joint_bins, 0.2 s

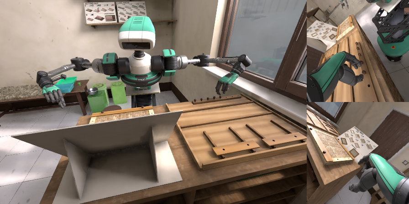R joints 107 122 -87 113 151 -55 -71, 418 -434 113, 36 32 -88, 66 58 48, 50, tips 15 2 124, 15 91 125, 6 44 74, -9 40 66, -21 40 59. L joints 120 113 -91 96 125 -100 -86, 327 518 68, 0 -1 -100, -24 97 -1, 24, tips 15 -27 124, 23 -67 126, 7 -66 125, -10 -41 66, -21 -39 60. Torso joints 106. Base. Camera 1102 19 476, -87 5 -49, 9 100 -4

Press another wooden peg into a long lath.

128 128 128 128 128 128 128 133 128 128 128 128 128 128 128 128 128 128 128 128 128 128 128 127 128 127 127 128 129 126 65 128 128 128 128 128 128 128 128 128 128 128 128 128 128 128 128 128 128 128
